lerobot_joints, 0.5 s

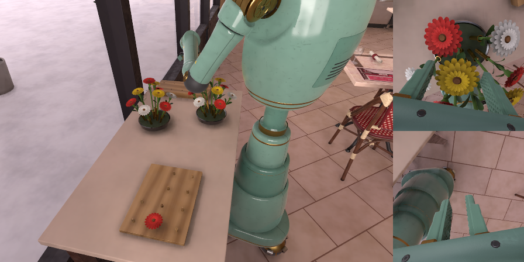R joints 37 68 -75 124 78 -86 77, 274 -298 1004, 0 0 -100, 14 -99 0, 22. L joints 22 18 -34 97 92 -136 91, 359 135 995, -18 -14 -97, 1 -99 14, 69. Torso joints 547. Base. Camera -444 802 1551, 60 -48 -63, -63 -78 0
{"right_j1.pos": 37.0, "right_j2.pos": 67.5, "right_j3.pos": -75.2, "right_j4.pos": 124.1, "right_j5.pos": 77.7, "right_j6.pos": -86.0, "right_j7.pos": 77.0, "right_grip.pos": 20, "left_j1.pos": 22.0, "left_j2.pos": 17.8, "left_j3.pos": -34.4, "left_j4.pos": 96.5, "left_j5.pos": 91.6, "left_j6.pos": -136.1, "left_j7.pos": 90.6, "left_grip.pos": 63, "t1.pos": 547.3, "forward.pos": 0.0, "left.pos": 0.0, "turn_left.pos": 0.0}

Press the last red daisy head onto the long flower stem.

{"right_j1.pos": 37.0, "right_j2.pos": 67.5, "right_j3.pos": -75.2, "right_j4.pos": 124.2, "right_j5.pos": 77.7, "right_j6.pos": -86.1, "right_j7.pos": 77.1, "right_grip.pos": 20, "left_j1.pos": 27.3, "left_j2.pos": 25.4, "left_j3.pos": -38.4, "left_j4.pos": 104.2, "left_j5.pos": 104.5, "left_j6.pos": -139.8, "left_j7.pos": 100.2, "left_grip.pos": 63, "t1.pos": 547.0, "forward.pos": 0.3, "left.pos": -0.1, "turn_left.pos": 0.0}
